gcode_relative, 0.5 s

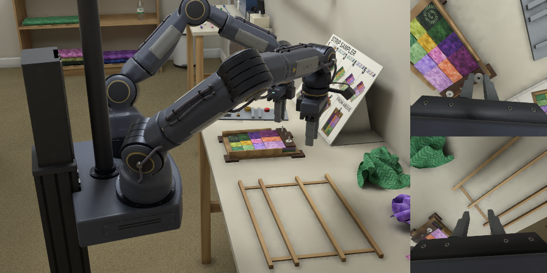R 510 -214 1016, 0 0 -100, -66 -75 0, 37. L 575 124 928, 0 0 -100, 77 64 0, 18. Base. Camera -131 -1337 1629, 26 86 -43, 95 -30 -1

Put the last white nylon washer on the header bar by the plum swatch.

T2 G91 G1 X3.1 Y-14.6 Z-6.3 A0.0 B0.0 C0.0 S14.4
